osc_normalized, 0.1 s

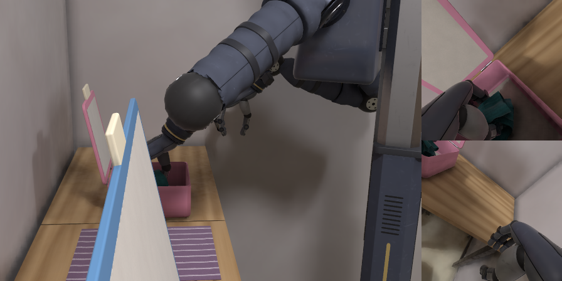R 349 -179 84, 0 -1 -100, 94 35 -1, 38, tips 15 20 124, 21 73 125, 4 73 125, -12 74 121, -28 76 109. L 415 224 44, 0 0 -100, -94 -34 0, 19, tips 16 -25 124, 21 -59 125, 4 -60 126, -13 -54 122, -28 -56 109. Base. Camera -138 1306 510, 34 -90 -28, -94 -35 1

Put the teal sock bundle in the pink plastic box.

[0.000, 0.000, 0.000, 0.000, 0.000, 0.000, 0.21, 0.000, 0.000, 0.000, 0.000, 0.000, 0.000, 0.000, 0.000, 0.000, 0.000, 0.000, 0.000, 0.000, 0.000, 0.000, 0.001, 0.001, -0.019, 0.000, 0.000, 0.000, 0.63, 0.000, 0.000, 0.000, 0.000, 0.000, 0.000, 0.000, 0.000, 0.000, 0.000, 0.000, 0.000, 0.000, 0.000, 0.000, 0.000, 0.000, 0.000]
